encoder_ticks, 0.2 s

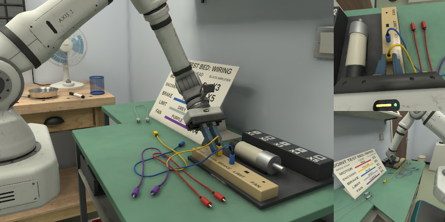R joints -8 46 105 -60 55 143, 589 -86 66, 3 -71 -70, -100 -4 0, 13. Torso joints 543. Base. Camera 124 -710 372, 43 87 -26, 90 -44 1
1958,2569,3237,1367,2673,3675,13,543,0,0,2048

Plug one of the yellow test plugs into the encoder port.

1960,2583,3234,1368,2665,3675,0,543,0,0,2048
